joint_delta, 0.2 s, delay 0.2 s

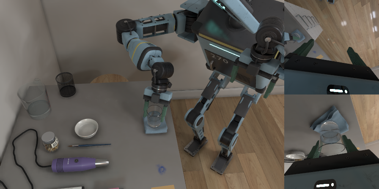R joints 123 38 -94 115 64 -72 62, 547 -107 63, 42 16 -89, -34 94 0, 68. L joints 153 43 -79 111 122 -109 76, 405 188 319, 0 0 -100, 0 100 0, 110. Torso joints 295. Camera 1143 350 917, -54 -48 -69, -66 75 0

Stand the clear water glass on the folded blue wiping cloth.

R497499501497498501499496 L500500500499500500500500
